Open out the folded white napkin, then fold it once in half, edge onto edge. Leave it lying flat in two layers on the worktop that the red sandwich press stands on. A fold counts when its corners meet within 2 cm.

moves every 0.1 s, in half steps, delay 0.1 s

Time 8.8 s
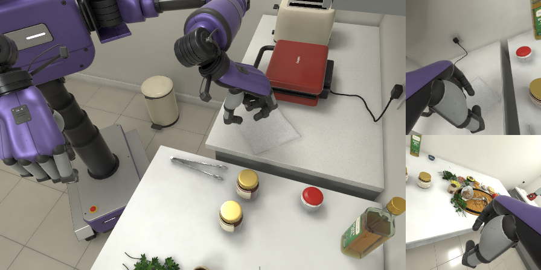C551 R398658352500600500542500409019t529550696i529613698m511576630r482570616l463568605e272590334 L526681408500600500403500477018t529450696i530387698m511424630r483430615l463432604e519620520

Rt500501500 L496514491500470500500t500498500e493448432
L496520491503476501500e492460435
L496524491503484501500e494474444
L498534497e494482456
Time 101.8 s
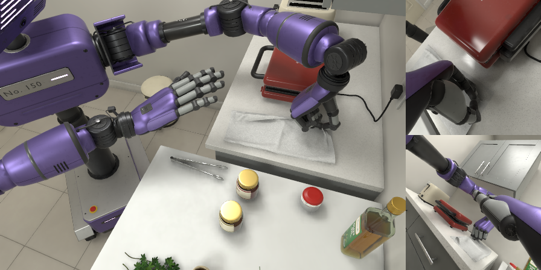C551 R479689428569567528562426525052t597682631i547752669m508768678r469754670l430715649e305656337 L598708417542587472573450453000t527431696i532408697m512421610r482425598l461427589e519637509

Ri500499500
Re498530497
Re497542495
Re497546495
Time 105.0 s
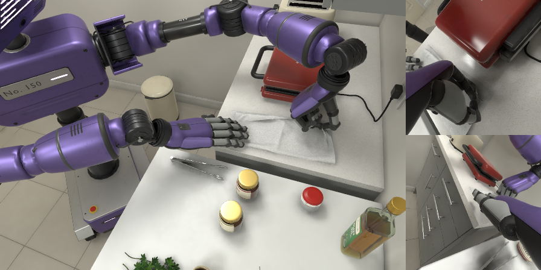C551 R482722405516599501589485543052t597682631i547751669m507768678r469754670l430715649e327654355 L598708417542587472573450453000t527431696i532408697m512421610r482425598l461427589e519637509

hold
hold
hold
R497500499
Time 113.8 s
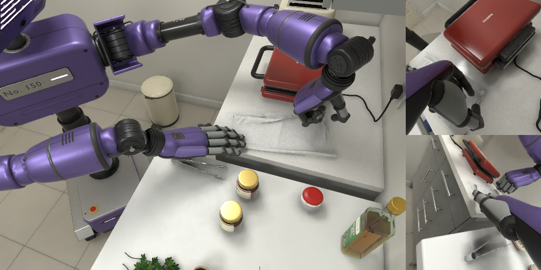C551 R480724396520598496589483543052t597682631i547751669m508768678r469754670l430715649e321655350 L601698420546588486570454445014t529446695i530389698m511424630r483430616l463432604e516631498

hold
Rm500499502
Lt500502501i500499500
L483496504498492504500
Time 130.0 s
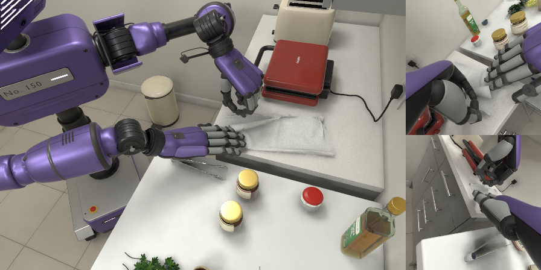C551 R480724396520598496589483543052t597682631i547751669m508768679r469754670l430715649e321655350 L519700437497600499421498562000t529431695i532408698m511424630r483430616l463432604e507672574

L508502497504466499500t500498500i501502499m500500494r500500495l501499496
L509504499503466498500m500500495r500499496l501499496
L506504498504468499500m500499496r500499496l500499497
L506506498504468499500r500498497
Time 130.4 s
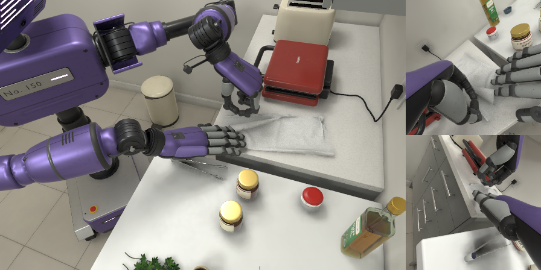C551 R480724396520598496589483543052t597682631i547751669m508768679r469754670l430715649e321655350 L521701436497600499408497538000t529431696i533409698m510424622r483430609l463430598e511666567

Rm500499501 L506512498504474499500
L506520498504484499500
L506526501503492501500i500501499m501500499
L503530501t500499499l501500499
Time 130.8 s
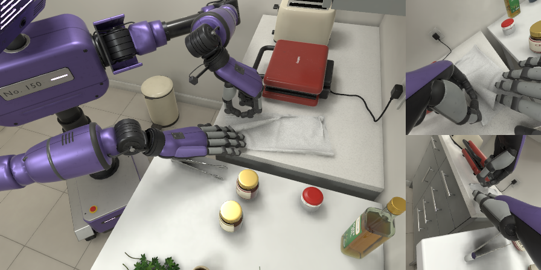C551 R480724396520598496589483543052t597682631i547751669m508768678r469754670l430715649e321655350 L523704436497600500402497519000t529431696i533409698m510424620r483428607l462429597e514662561

L498532501
L497530502
L498518504
L499502503t500497499i500504498m500500498r499499498l500500499
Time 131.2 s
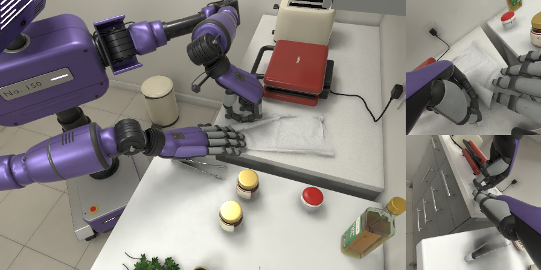C551 R480724396520598496589483543052t597682631i547751669m508768678r469754670l430715649e321655350 L524711436497600501402496518000t529431695i533409697m511424619r483428606l463429596e513663561

Lm500499496r499499496l500499497
Lm500499496r499499496l500499497
L497500502m500499497r500499496l501499497
R491500504 L491500504m500500498
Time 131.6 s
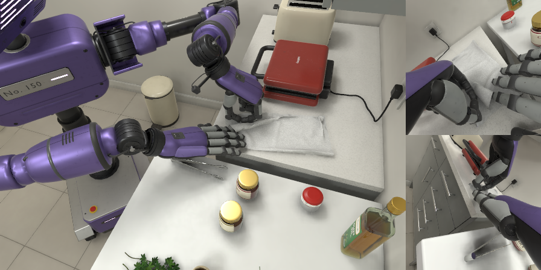C551 R480724396520598496589483543052t597682631i547751669m508768678r469754670l430715649e321655350 L524711436497600500402497518000t529431695i533409697m511423615r482427603l462428593e513663561

R483500507 L483500507m500500498r500499498
R475500510 L473500511
R469498511m500498502 L467500512
R466498513 L466500513
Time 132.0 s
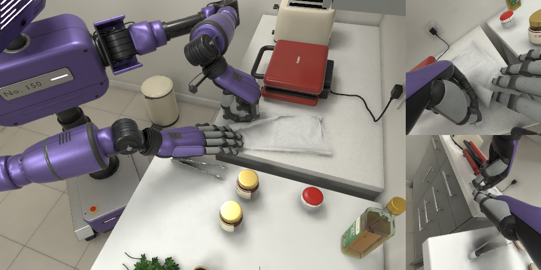C551 R477725397520598496589483543052t597682631i547751669m507769678r469754670l430715649e319654348 L520711436497600500402497518000t529431695i533409697m511422613r483427601l462428592e513663562

R463498513 L463500513
R463500513 L463500513l500500499
R463500510e484504487 L463500513
R463498510 L463500513
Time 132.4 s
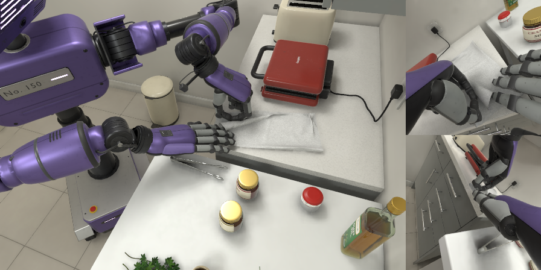C551 R468725399521598496589482543051t597682631i547751669m507767679r469754670l430715649e312651342 L512711439498600499402498518000t529431695i533409697m511422613r483426601l462428591e513663562

R463498513m501500501 L463500513l501500500
R466498513 L465500512
R471498510m501500500 L469500511
R478498507 L475500510
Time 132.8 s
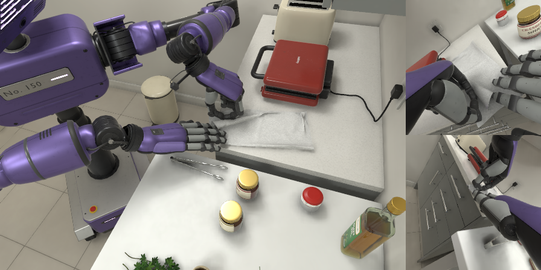C551 R461725402521598496589483543052t597682631i547751669m508768679r469754670l430715649e307649339 L505711441498600499402498518000t529431695i533409697m511422613r483426600l462428591e513663562

R484500506 L483500507
R493500504 L491500504
hold
Rm500500501
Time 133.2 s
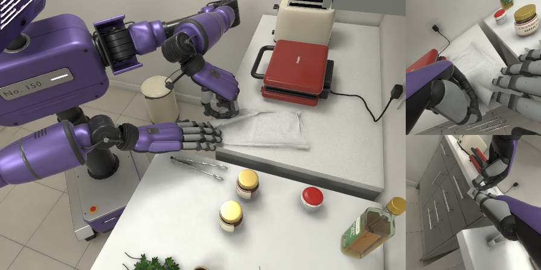C551 R458725402521598496589483543052t597682631i547751669m508769678r469754670l430715649e306649339 L502711442497600500402497518000t529431695i533409697m511422613r483426600l462428591e513662561

hold
Rm499499501
hold
hold
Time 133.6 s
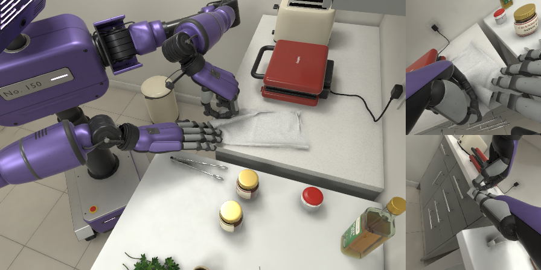C551 R458725402520598496589483543052t597682631i547751669m508770678r469754670l430715649e306649339 L502711442497600500402497518000t529431695i533409697m511422613r483426600l462428591e513662561

Rm500498502
hold
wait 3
L498474501500510500500i500503499
L499452503500522500500t500501500i499498500m500500502r500500502l501501502
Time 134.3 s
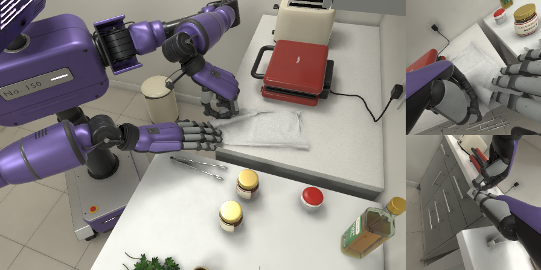C551 R458725402520598496589483543052t597682631i547751669m507769678r469754670l430715649e306649339 L502711442496600501402496519000t529431695i533409697m511422613r483426600l462428591e513662561

R497498502 L507448503499528498500t500511501i498486501m500501509r500501503l501501503
Rm501498502 L511462502496532498500t500518500i497476500m500501507r500503511l501503509
Rm501498502 L514480503496534498500t500520501i497479500m500501513r500502507l500502506
L514488503493534497500i498487500m500500510
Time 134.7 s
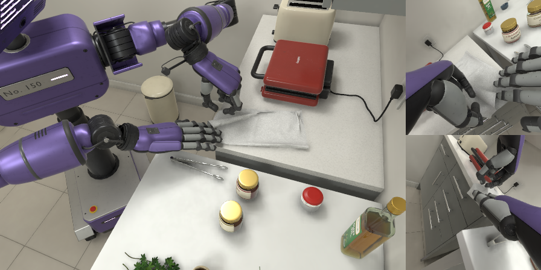C551 R458725402520598496589483543052t597682631i547751669m508768678r469754670l430715649e306649339 L504702442498600501408498540011t529444696i530391698m511424621r483429608l463431597e511665566

L514492503491534497500r500500504l500500503e477540542
L515492504491534497500
L517494503489534495500l501500503
L517494503488534496500r500500503l501500503
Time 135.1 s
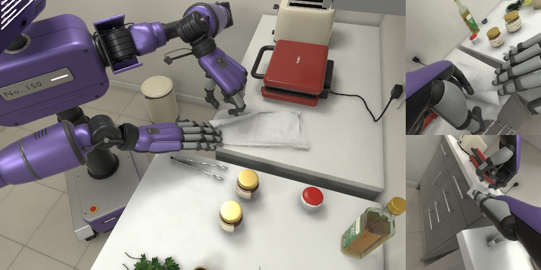C551 R458725402520598496589483543052t597682631i547751669m508768678r469754670l430715649e306649338 L508701442501600498425502566024t529454696i529383698m511424630r483429613l462431602e504675579

L515496504489534498500
Rm500499502 L518496505491532497500l501501502e481532522
L519498504491532497500e483528518
L517496503491534497500e486520514
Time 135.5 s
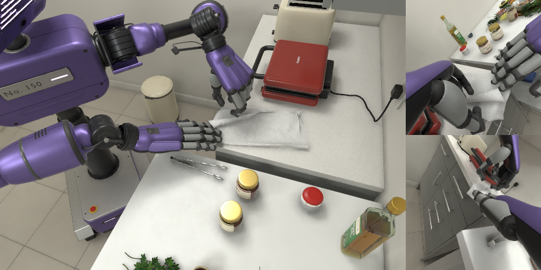C551 R458724402520598496589483543052t597682631i547751669m508768678r469754670l430715649e306649338 L511700442502600494443506582024t529454696i529383698m511424630r483429615l463432604e500681585

L518496505491534497500
L519494504491532497500
L517496503491532497500
L518496502491532497500
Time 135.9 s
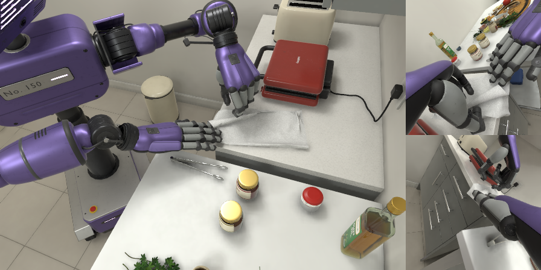C551 R458724402520598496589483543052t597682631i547751669m508768679r469754670l430715649e306649338 L515699441502599490467511594024t529454696i529383698m511424630r483429616l463432605e496686589

L518496502492532498500e506504494
L519498504492532498500e510500486
Rm500499501 L517500503492532498500e511496488
L512506504492532498500e513492484
